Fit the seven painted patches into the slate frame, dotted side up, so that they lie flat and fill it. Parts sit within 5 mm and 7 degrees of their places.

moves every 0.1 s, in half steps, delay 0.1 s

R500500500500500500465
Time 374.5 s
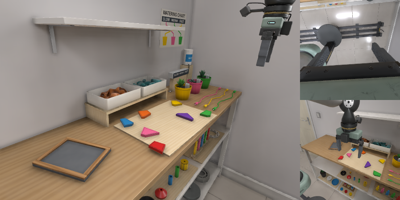C522 R591521393500600501562499579110e574449305

R499500502
R496502505
R489506513
R480510527
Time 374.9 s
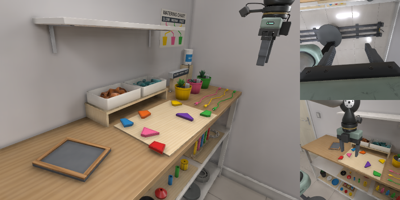C522 R590522394500600501562499579075e574449306

R468516544
R455520563
R446524572
R441530573
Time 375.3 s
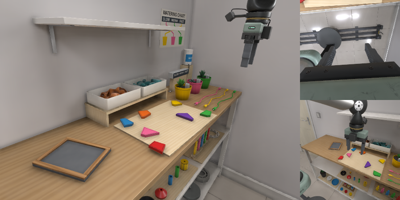C522 R580526407500600500562500579075e571452318

R440536570
R444540572
R447546569
R449550563
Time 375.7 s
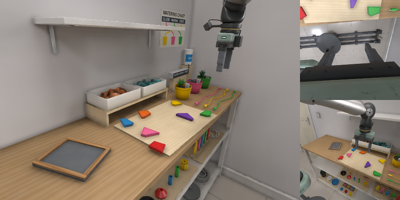C522 R569534421500600500562500579075e567457330

R450554559
R452560562
R454562560
R459560553
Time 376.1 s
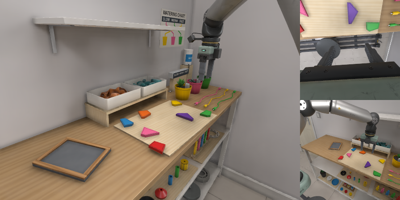C522 R557548436500600500562500579075e560470348

R464552543
R472542533
R482528521
R492512512
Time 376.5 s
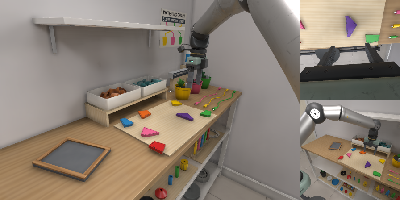C522 R550558444500600500562500578075e557478356

R498504506
hold
R500500500
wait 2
R499502502
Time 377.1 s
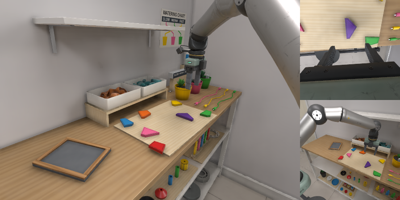C522 R550558444500600501562499579075e557479356

R499504502
R498512506
R495526509500502500500
R491542514
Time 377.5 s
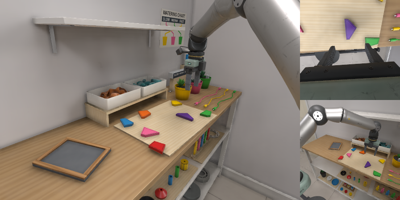C522 R549561446500600501562499578075e557480358

R489554515500502500500
R489564513
R492568510500502500500
R496568507
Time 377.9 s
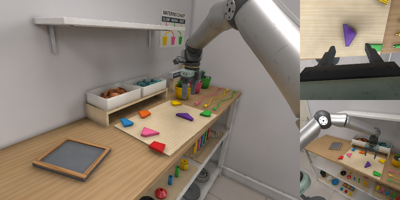C522 R547573448500600501563500577075e555485362

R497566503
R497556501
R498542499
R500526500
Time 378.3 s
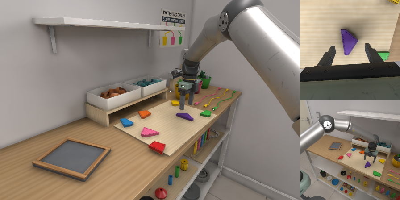C522 R547587449500600500564500577075e554492366

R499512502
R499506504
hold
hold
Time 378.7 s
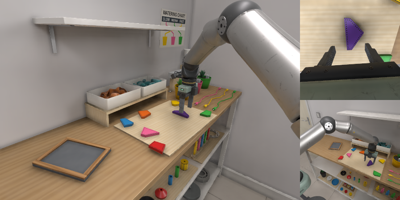C522 R546589450500600501564500577075e554494367

hold
hold
R499502502500502500500
R497504509
R492504518500502500500
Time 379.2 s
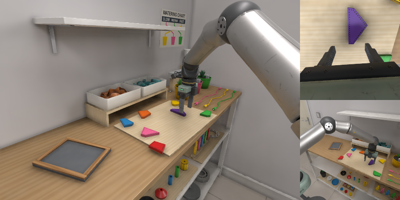C522 R546590450500600501564500577075e554495368

R489504526500504500500
R487506532500506500500
R487506533500506500500
R487510532500506500500
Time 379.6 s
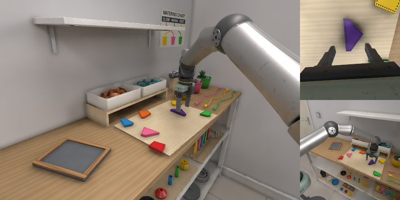C522 R543591457500600500567500574075e553503372

R490518528502506501500
R493526521
R494526511500502500500
R497522503
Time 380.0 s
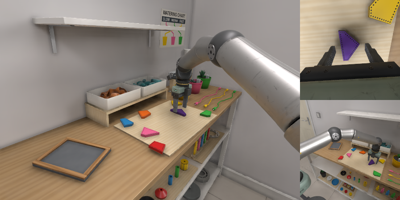C522 R541596461500600501569500572075e552511375

R499514502
R500506500
hold
hold
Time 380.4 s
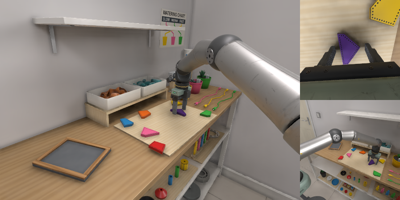C522 R541597462500600501570500572075e552512375

R500500500500500500497
hold
R500502500500500500497
hold
R500500500500500500497
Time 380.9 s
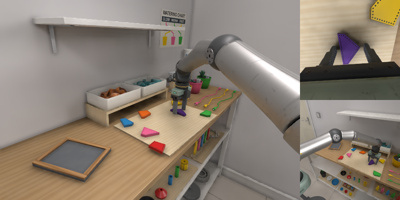C522 R541598462500600501570500572069e552512376

hold
R500500500500500500497
R500500500
R500500500500500500497
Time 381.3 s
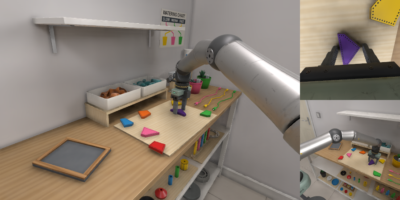C522 R541598462500600501569500572063e552512375

hold
R500500500500500500497
hold
R500500500500500500497
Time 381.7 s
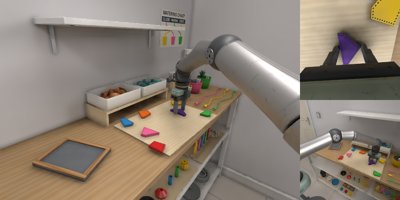C522 R541598462500600501569500572057e552512375

hold
R500500500500500500497
hold
R500500500500500500497
